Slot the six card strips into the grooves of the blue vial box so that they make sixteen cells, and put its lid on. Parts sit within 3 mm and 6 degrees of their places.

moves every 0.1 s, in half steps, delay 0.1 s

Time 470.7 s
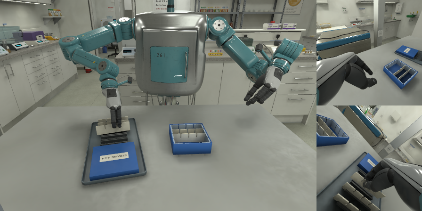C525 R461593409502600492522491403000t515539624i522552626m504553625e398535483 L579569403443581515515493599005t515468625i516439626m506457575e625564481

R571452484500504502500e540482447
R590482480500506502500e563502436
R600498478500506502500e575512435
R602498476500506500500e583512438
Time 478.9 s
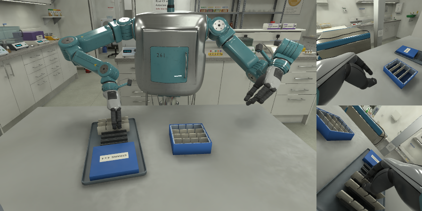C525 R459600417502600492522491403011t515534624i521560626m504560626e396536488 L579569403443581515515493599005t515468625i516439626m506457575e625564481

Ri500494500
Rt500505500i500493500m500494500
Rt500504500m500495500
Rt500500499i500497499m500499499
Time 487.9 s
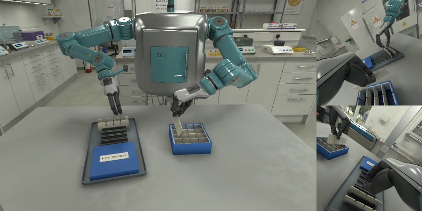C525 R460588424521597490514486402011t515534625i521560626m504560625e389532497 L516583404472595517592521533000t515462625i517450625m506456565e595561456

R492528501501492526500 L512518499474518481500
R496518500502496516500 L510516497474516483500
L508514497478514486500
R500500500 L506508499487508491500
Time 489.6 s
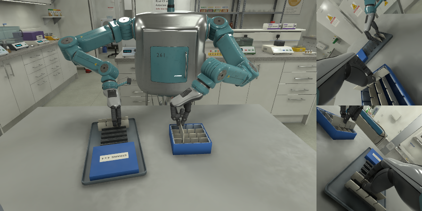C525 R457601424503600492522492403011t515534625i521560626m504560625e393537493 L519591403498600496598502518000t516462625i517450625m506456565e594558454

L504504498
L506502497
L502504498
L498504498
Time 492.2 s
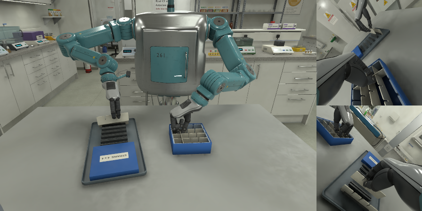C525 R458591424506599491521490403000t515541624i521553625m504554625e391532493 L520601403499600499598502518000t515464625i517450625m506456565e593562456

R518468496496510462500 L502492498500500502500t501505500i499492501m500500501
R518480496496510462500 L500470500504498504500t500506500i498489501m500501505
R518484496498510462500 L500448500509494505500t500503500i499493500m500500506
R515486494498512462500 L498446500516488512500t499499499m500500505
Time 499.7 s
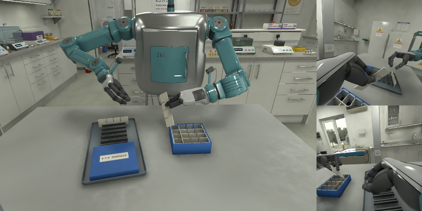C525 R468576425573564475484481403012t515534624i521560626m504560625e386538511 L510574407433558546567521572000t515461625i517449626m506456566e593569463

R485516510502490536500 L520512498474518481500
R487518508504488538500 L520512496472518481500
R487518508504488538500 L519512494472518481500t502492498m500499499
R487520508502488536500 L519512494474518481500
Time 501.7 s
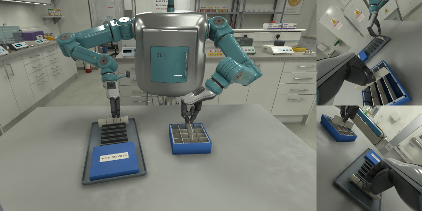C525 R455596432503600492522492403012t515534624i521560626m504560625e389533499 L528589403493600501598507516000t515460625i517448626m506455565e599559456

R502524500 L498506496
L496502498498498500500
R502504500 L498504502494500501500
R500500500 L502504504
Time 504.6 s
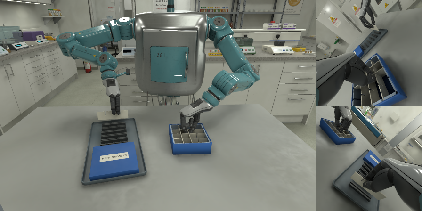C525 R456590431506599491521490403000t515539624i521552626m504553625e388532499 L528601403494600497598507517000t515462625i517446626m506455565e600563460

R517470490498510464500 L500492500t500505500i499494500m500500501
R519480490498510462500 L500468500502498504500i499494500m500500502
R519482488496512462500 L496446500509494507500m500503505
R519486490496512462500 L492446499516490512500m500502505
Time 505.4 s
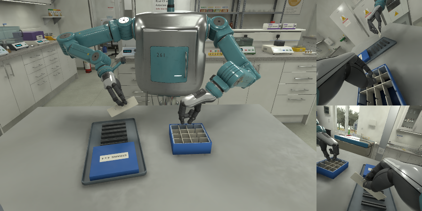C525 R466578426553583483497481402000t515539624i521552626m504553625e386533506 L525589403481598512594515529004t515467625i516440626m506457570e599561458

R521486490498510462500 L486482504527482521500m500500502
R521486490498510462500 L486484502529480521500m500500502
R521486490496512462500t500507498i500495498m500499500 L486486502529480521500m500499502
R521486490496512462500 L486484502527482521500
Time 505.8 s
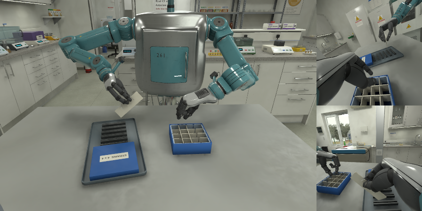C525 R471575424572565476484482403000t515539624i521552626m504553625e387539507 L522585405464589527587521545004t515467625i516440626m506457573e598563459

R523488489496512462500 L486484502527482521500
R525488489498512464500 L486484504529482521500
R525488489498512464500 L486484504529482521500
R523488487496512462500 L486484504527482521500
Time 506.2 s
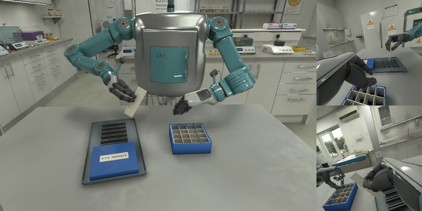C525 R476571421585543468472486405000t515539624i521552626m504553626e391550510 L518580405447576538576522561004t515467625i516440626m506456574e596566461

R523488489496512462500 L486484504527482521500
R523488489496512462500 L486486504527480521500
R523488489496512462500 L486486504529480523500e500516520
R523490491498510466500 L486488504529482521500e500516520
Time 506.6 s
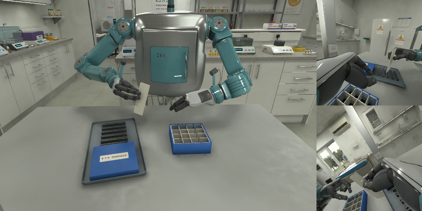C525 R481568418590518460461492408000t515539624i521552626m504553626e401566514 L514576406431559543563520575004t515467625i516440626m506456574e595570465

R519492494499508474500 L486488504527482521500
R511496495498504484500 L483486506527482521500
L479486508527482521500
L477486509529482521500
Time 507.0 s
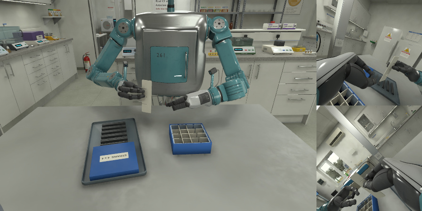C525 R485565417589500455455499411000t515539624i521552626m504553626e412577518 L511573407418538543550512586004t515467625i516440626m506456574e595574470

L475486509529482521500
Rm500497498 L471486509527482521500
L467486512527482521500
L465486514524482519500
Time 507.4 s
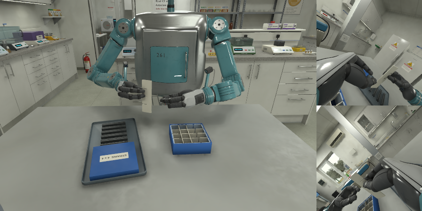C525 R485565417589500455455499411000t515539624i521552626m504553626e413577518 L505569409409516537537500593004t515467625i516440626m506456574e592579475

L469488512520486516500
L481492506511492511500
hold
hold
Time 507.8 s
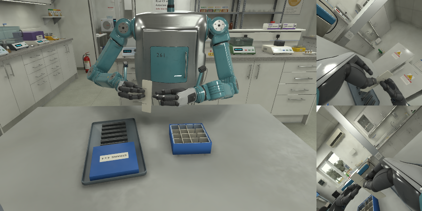C525 R485565417589500455455499411000t515539624i521552626m504553625e413577518 L499566410404502529529491595004t515467625i516440626m506456574e589583480

hold
hold
L500502502
L498502502
hold
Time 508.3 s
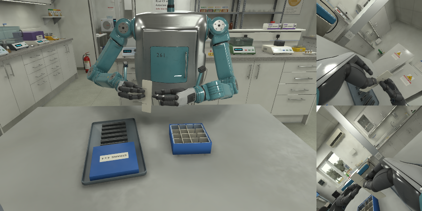C525 R485565417589500455455499411000t515539624i521552626m504553625e413577518 L499566411404501529529491595004t515467625i516440626m506456574e589583480

hold
hold
L487502506498498504500
L473502513497498510500
L471500513497498508500e483508508
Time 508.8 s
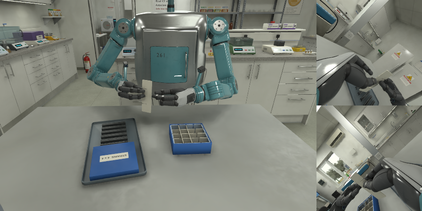C525 R485565417589500455455499411000t515539624i521552626m504553625e413577518 L498566411404500528528491596004t515467625i516440626m506456574e588583481

L479498506e496500496
L490498501e501496494
L496500500
hold
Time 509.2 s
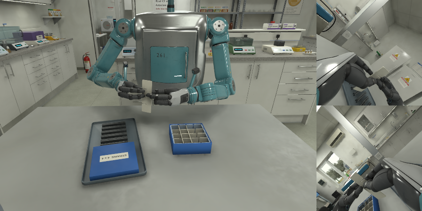C525 R485565417589500455455499411000t515539624i521552626m504553625e413577518 L493566413404496528528494596004t515467625i516440626m506456574e586584482

hold
Lt500494500i500506500
Rt500507498m501498500
Lt500494500i501507500
Lt500494499i501506499
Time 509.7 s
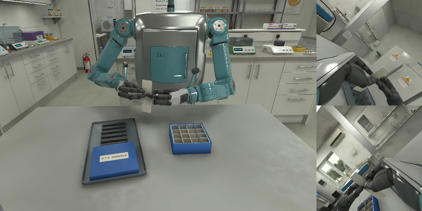C525 R485565417589500455455499411000t515539624i521552626m504553625e413577518 L493566413404496527528494596001t515465625i516442626m506456574e586584482

Lt500498499i501503499
Lt500494498i501507498m500500498
Lt501493498i501507498m500500497
Lm500500497
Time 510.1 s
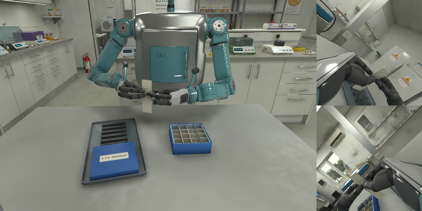C525 R485565417589500455455499411000t514539624i521552626m505553626e413577518 L493566413404496527528494596000t515461624i517447626m506456574e586584482

Lm500500497
Rt500503499i500498499m500499499 Lm500500497
R498500502t500499500i500499500m500499500 Lm500500497
Ri500501500m500501500 Lm500500497
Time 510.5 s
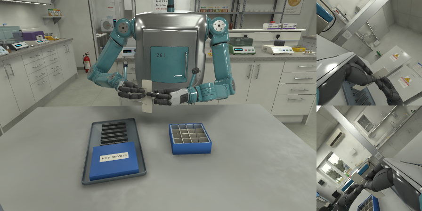C525 R485565417589500455455499411000t514539624i521552626m505553626e413577518 L493566413404496527528494596000t515460624i517447626m506456570e586584482

Rt500499500i500502500m500502500
Rt500498500i500504500m500503500 Lm500500497
R498500500t500497500m500503500
R486500504500500502500t500496500i500506500m500506500 L512502497498502498500
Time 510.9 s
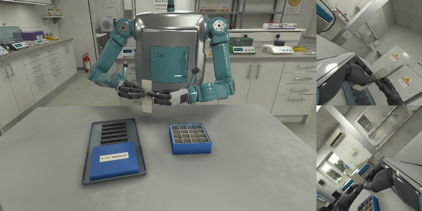C525 R485565417589500455455499411003t514537625i521554626m504555626e413577518 L493566413404496527528494596000t515460624i517447626m506456567e586584482

R465500510499500506500 L531504490491506493500
R454502505496498515500m500503499 L541506487484510488500
R456506489493494525500t501500500 L537508490478514482500
R463508472493492531500 L529510491474516481500
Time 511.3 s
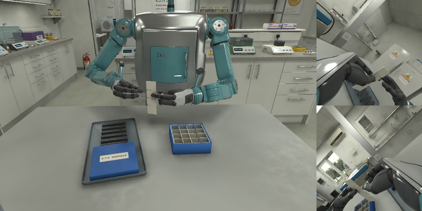C525 R480565418589502455455497411011t514534625i521559626m504560626e408574520 L497566412405501530530497595000t515460624i517447626m507456565e589582480

R468508465494492533500 L527512489471518479500
R472506465492492535500 L525512491471518479500
R472508467492494535500 L527512493471518479500
R472510467492494535500 L525512493471518479500
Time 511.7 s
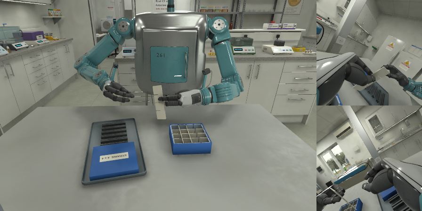C525 R472568412589523460464481409012t515534625i521560626m504560625e398562512 L504570410411523540543511589000t515460624i517447626m507456565e593578474

R472512469492492533500 L525510493471518477500
R475512473491492531500 L525510493471518477500
R479514476493494527500 L525510493471518479500
R486512483496498519500 L525510493471516479500
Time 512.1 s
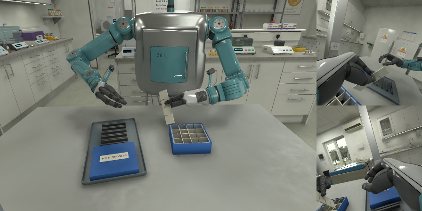C525 R466571405583541463475468409011t515534625i521560626m504560625e394553505 L510573409422545543557521579000t515460624i517447626m507456565e595573468

R493506493499500510500 L526508495471516479500
L526508495471518479500
R500500500500500500500 L524510495473518477500
L523512493473518477500
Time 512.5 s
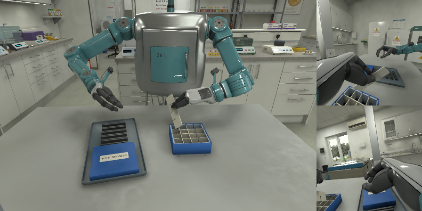C525 R464573403579548463479464409011t515534625i521560626m504560625e393549503 L516576407436565541570527566000t515460624i517447626m507456565e598568464

L523512493471518479500
L524512495471518479500
L524512497471516479500
L524510497471516479500
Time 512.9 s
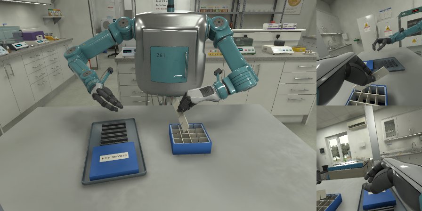C525 R464573403580548463479464409011t515534625i521560626m504560625e393550503 L522579406452582533582527551000t515460624i517447626m507456565e600564461

L522514497473518479500
L522516497473518479500
L522516497471518477500
L524516497471516477500
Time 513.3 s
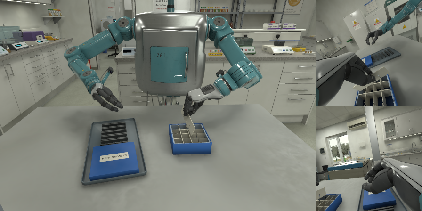C525 R464573403580547463479464409011t515534625i521560626m504560625e393550503 L527583405469593520591523535000t515460624i517447626m507456565e602561459

L524516499471516479500
L522516499474516481500
L520516498478516482500
L514512496484512488500
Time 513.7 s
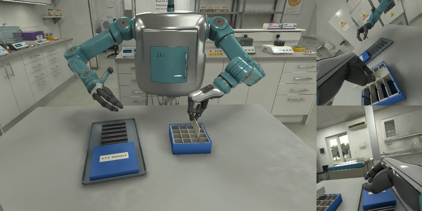C525 R464573403580547463479464409011t515534625i521560626m504560625e393550503 L533586404485599502597514520000t515460624i517447626m507456565e605560460

L508506499
L502502500498500498500
L500500500
hold
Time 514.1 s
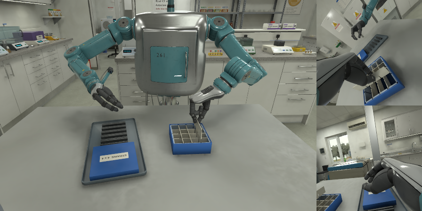C525 R464573403580547463479464409011t515534625i521560626m504560625e393550503 L535588403491599496599510514000t515460624i517447626m507456565e606559460

L500504500502500502500
L502516498507498505500
L502520498507496505500
L500512502
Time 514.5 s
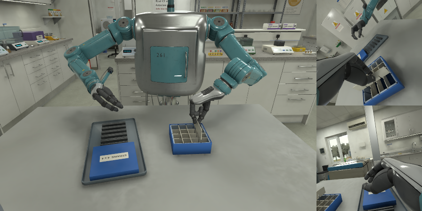C525 R464573403580547463479464409011t515534625i521560626m504560625e393550503 L535589403490599497598510514000t515460624i517447626m507456565e606560460

L498504504502500500500
L498502500504500500500
L500504496506500501500
L504504496
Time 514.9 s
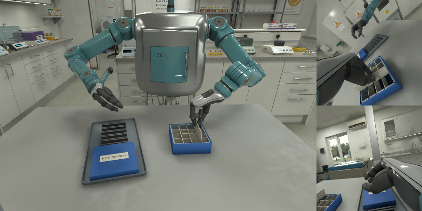C525 R464573403580547463479464409011t515534625i521560626m504560625e393550503 L535591403489599500598511516000t515460624i517447626m507456565e606560460

L504504498
L500504498
L496504500
L498504500
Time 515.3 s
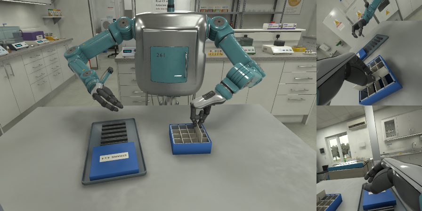C525 R464573403580547463479464409011t515534625i521560626m504560625e393550503 L535592403488599502598512516000t515460624i517447626m507456565e605560460

hold
L502502500
hold
hold
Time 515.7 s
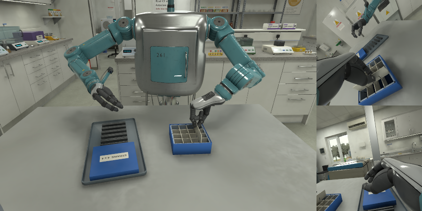C525 R464573403580547463479464409011t515534625i521560626m504560625e393550503 L535593403488599502598512516000t515460624i517447626m507456565e605561460

hold
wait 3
L500498500
hold
hold
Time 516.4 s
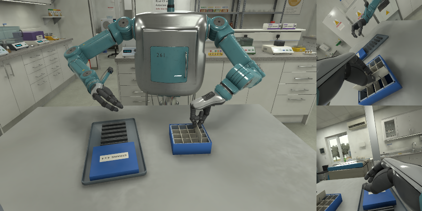C525 R464573403580547463479464409011t515534625i521560626m504560625e393550503 L535593403488599502598512516000t515460624i517447626m507456565e605561460

hold
L502512502
L502522502500500502500
L502532502
L500532500
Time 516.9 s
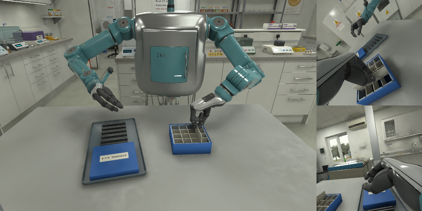C525 R464573403580547463479464409011t515534625i521560626m504560625e393550503 L536595403488599502598512516000t515460624i517447626m507456565e605562461

L500528502
L500520502
L500512500
hold
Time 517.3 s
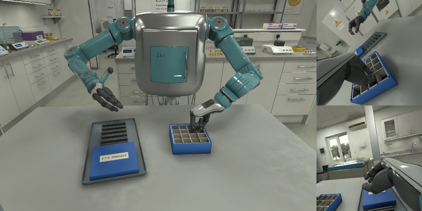C525 R464573403580547463479464409011t515534625i521560626m504560625e393550503 L536600403487599502598512516000t515460624i517447626m507456565e604563462

L500500500
hold
hold
Rt500495501i500507501m500496498
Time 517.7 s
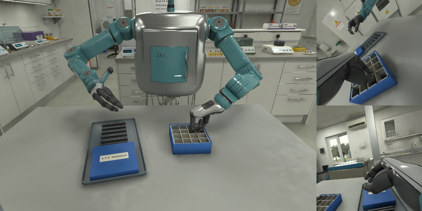C525 R464573403580547463479464409011t515534625i521560626m504560625e393550503 L536601403487599502598512516000t515460624i517447626m507456565e604564463

Rt499481503i498522503m500486485
Rt500467501i497536500m501481466
Rt501462498i496535497m502489458
Rt501470496i496526495m501498466
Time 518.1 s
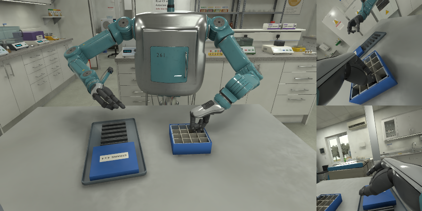C525 R464573403580547463479464409039t515511627i519587628m505543601e393550503 L536601403487599502598512516000t515460624i517447626m507456565e604564463

Rm500502481
hold
hold
R497502494500500502500t500506501i499497501 Lt501496498i500505498
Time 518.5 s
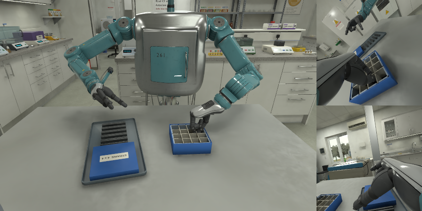C525 R464573403580547463479464409072t515489623i516606624m506544574e393550503 L536601403487599502598512516000t515460624i517447626m507456565e604564463

R495504491498498504500t500509501i499495501 L500502500t500499500i500502500
R492506487499498506500 Lt500501500i500499500
R490508485497498508500t500506500i500495501 L500500500t500501500i500499500
R488512481497498510500t500505500i500493501 L500498500t500502500i500498500
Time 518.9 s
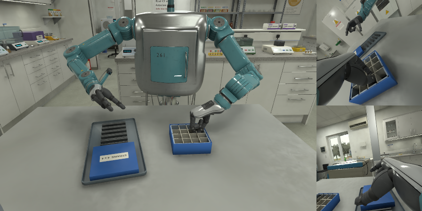C525 R463574401578550463481463409061t516497624i515601625m506544574e393549502 L536601403487599502598512516000t515461625i516446626m507456565e604564463

R488516479497498512500t500506500 L498492498t500503500i500497500
R486516480497498512500t500506500i500495500 L496468496500498500500t500505500i499494500m500500501
R485514478497498512500t500506500i500496500 L491448495500492502500t500503500i499495500m500502503
R485514478497498512500t500506500i500497500 L479456490499480506500i499497500m500502504
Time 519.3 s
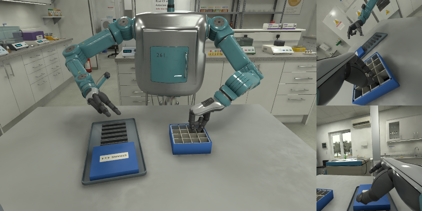C525 R460577397575555463486459410050t516503624i515594626m506544574e394547498 L535597403487599502598512517001t515465625i516443626m507456566e604563462

R485518478498496514500t500505500i500496500 L466478484497468510500m500502504
R486518480498496514500t500505500i500496500 L458492483496464515500m500500502
R485514478497498512500t500505500 L458498481494464515500m500500502
R487514475497498512500i500496500 L456502483493464513500m500500502
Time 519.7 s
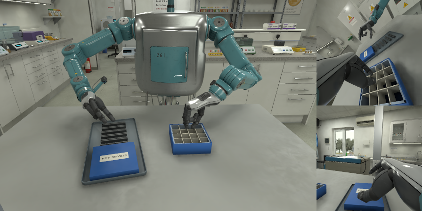C525 R457581392570562464492456410042t516509624i515589626m506544574e395545494 L528592399479598496590521538001t515466625i516441626m507458570e604564463

R485516476495498513500t500504500i500496500 L456502483495462513500m500500502
R485516476495498513500i500496500 L456502483495462513500m500500502
R483516478498498514500t500503500i500496500 L456500483493462513500m500499502
R483514478498498514500t500503500i500496500 L456500483493462513500
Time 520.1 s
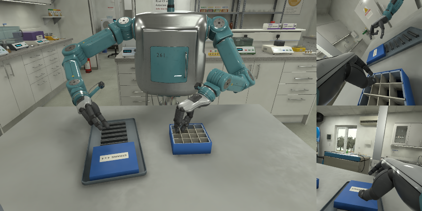C525 R453584387565567463498454411036t516514624i515585626m506544574e398545490 L518592395473595486574529560001t515466625i516441626m507458572e598570466

R483516478497498512500i500496500 L458500483495464513500
R484516480497498512500t500503500i500496500 L458500481495464513500m500499501
R486516480497498512500t500503500i500495500 L456500481493462513500e442524519
R485516478497496512500t500503500i500495500e516508484 L456502483493462513500e447516512
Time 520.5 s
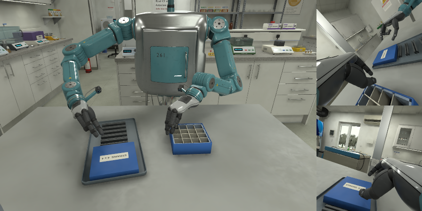C525 R450588382558572463504452412030t515517624i515580626m506544574e400544486 L509592391469592476553538576002t515466625i516441626m507457574e587576470

R487518477497496512500t500503500i500495500 L456502481495462513500e448508506
R485520478498498514500t500503500i500495500 L456504481495462513500e444506502
R485518478496498515500t500504500i500494500 L454504481493462513500e440502503
R483518478495498513500i500494500 L454508483493462511500e434500506
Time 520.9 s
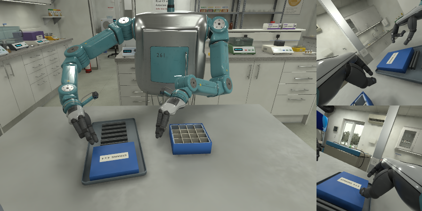C525 R446592378552577463511451413024t516520624i516574626m506544574e403546482 L499592386469588464526544586002t515466625i516441626m507457574e576579471

R486518480497498512500t500504500i500494500 L456510483495462511500e430494506
R488516479497498510500t499504500i499494500 L456514483495462513500e432486500
R490514481497498510500i499494500 L456518481495464513500e433476492
R490516487499498508500t500504500i500494500 L460522484495466511500e438472489
